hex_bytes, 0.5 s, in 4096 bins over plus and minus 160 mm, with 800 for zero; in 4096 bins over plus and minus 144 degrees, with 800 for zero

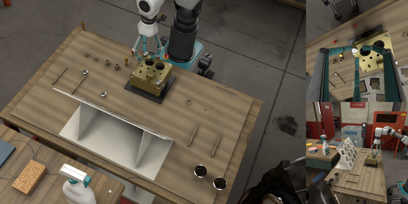R 43 1123 1001, 0 100 0, 17 0 -99, 42, tips 0 -28 199, 23 13 200, -24 14 199. Base. Camera 1250, 5 83 56, 100 -7 0

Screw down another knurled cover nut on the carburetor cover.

800800800800800800D6D8007FE80579E7D47FF84C7DA7FF800800800
